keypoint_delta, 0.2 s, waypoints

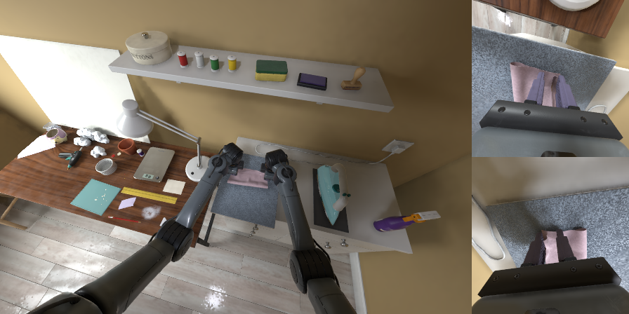R 163 745 361, 2 99 13, -19 14 -97, 26. L -7 746 391, 3 99 14, 19 -14 97, 26. Base. Camera 784, 0 84 54, 100 0 0

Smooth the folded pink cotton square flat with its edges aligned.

R500482505502500502502500502 L502483505500500502500500502
